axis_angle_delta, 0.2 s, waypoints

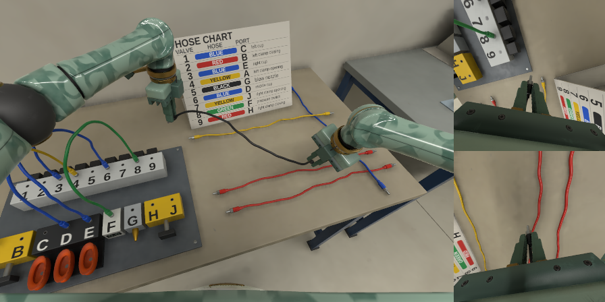R 468 -259 65, 24 19 -95, -81 -50 -30, 11. L 569 162 150, -8 4 -100, 97 -24 -9, 11. Base. Head 0 53. Camera 116 0 582, 60 0 -80, 0 -100 0

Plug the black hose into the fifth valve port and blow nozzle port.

right position: 0.0 -0.1 -0.1; rotation: -0.90 -0.20 0.39 0.4; gripper: 0.0
left position: -0.1 0.0 0.0; rotation: 0.45 0.43 0.78 0.1; gripper: 0.0
base: 0.9 5.7 -0.1
